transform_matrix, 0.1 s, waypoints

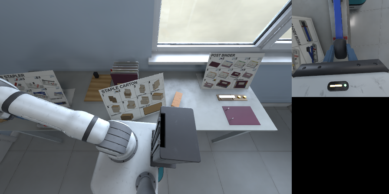R 688 -123 138, -26 -2 -96, -6 100 0, 34. Base. Head -85 58. Camera -70 81 793, 5 -53 -85, -100 -9 0
matrix: -0.963 -0.065 -0.263 0.688 -0.062 0.998 -0.018 -0.123 0.264 -0.001 -0.965 0.138; gripper: 0.034
base: 0.000 0.000 0.000
head: -1.483 1.011

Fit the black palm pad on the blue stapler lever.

matrix: -0.962 -0.067 -0.264 0.687 -0.064 0.998 -0.018 -0.122 0.265 -0.001 -0.964 0.134; gripper: 0.000
head: -1.471 1.013
